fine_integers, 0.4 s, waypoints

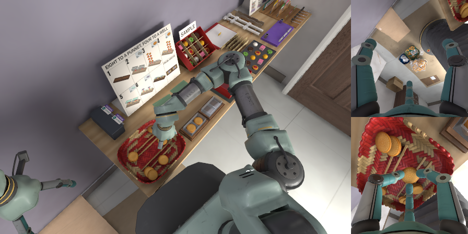R 420 -125 67, 9 2 -100, -98 -17 -9, 31, tips 0 -21 145, 22 12 145, -21 12 145. L 378 304 294, 0 0 -100, 0 -100 0, 142, tips 0 82 147, 71 -41 147, -71 -41 147. Base. Camera 109 100 873, 38 -37 -85, -63 -77 5
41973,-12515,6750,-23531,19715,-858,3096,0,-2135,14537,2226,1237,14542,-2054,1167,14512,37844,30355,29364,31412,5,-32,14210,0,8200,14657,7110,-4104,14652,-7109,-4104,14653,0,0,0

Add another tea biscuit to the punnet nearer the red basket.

40510,-22443,6710,-23904,20009,-325,1617,0,-1857,14426,1861,1063,14416,-1687,1034,14399,37843,30361,29362,31425,-2,-10,14210,0,8202,14656,7110,-4104,14652,-7109,-4104,14653,2,-9,2
